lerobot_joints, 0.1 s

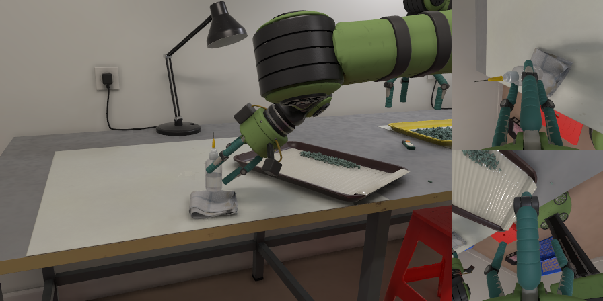R joints 93 6 -79 94 -86 101 -92, 409 55 932, 0 0 -100, 0 -100 0, 102. L joints 47 84 -67 124 29 -86 75, 430 497 823, 40 61 -68, 54 -76 -37, 39. Torso joints 627. Camera -265 727 1077, 91 -32 -28, -33 -94 1
{"right_j1.pos": 93.3, "right_j2.pos": 6.1, "right_j3.pos": -79.4, "right_j4.pos": 93.6, "right_j5.pos": -85.9, "right_j6.pos": 100.7, "right_j7.pos": -91.8, "right_grip.pos": 100, "left_j1.pos": 47.2, "left_j2.pos": 84.4, "left_j3.pos": -67.3, "left_j4.pos": 124.1, "left_j5.pos": 28.8, "left_j6.pos": -86.0, "left_j7.pos": 75.3, "left_grip.pos": 38, "t1.pos": 626.7}

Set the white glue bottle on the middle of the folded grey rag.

{"right_j1.pos": 93.3, "right_j2.pos": 6.1, "right_j3.pos": -79.4, "right_j4.pos": 93.5, "right_j5.pos": -85.9, "right_j6.pos": 100.7, "right_j7.pos": -91.9, "right_grip.pos": 100, "left_j1.pos": 44.8, "left_j2.pos": 82.7, "left_j3.pos": -68.9, "left_j4.pos": 122.0, "left_j5.pos": 25.7, "left_j6.pos": -84.1, "left_j7.pos": 77.6, "left_grip.pos": 33, "t1.pos": 626.7}
